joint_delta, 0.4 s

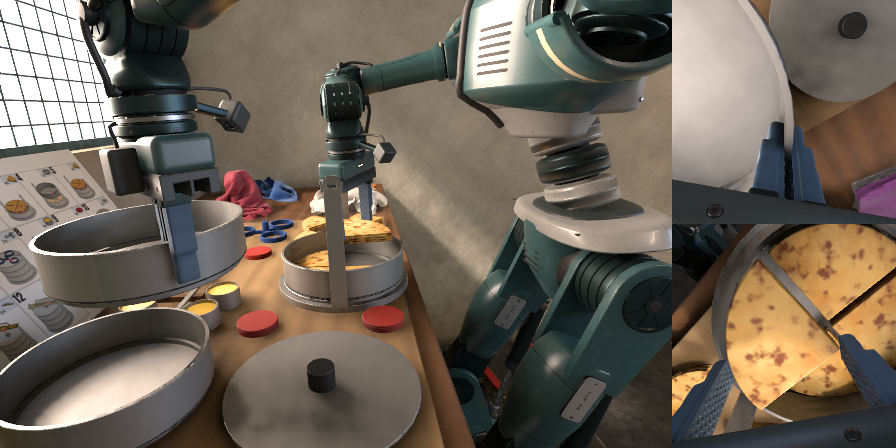R joints 81 13 -98 105 -99 86 -56, 346 7 110, -4 -6 -100, 51 86 -7, 87. L joints 106 55 -117 88 100 -77 74, 499 346 175, 0 0 -100, -70 71 0, 3. Torso joints 432. Base. Camera 333 678 306, 6 -96 -28, -100 -5 -6

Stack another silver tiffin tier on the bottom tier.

R482501483492478483497490 L501503501503500502500497
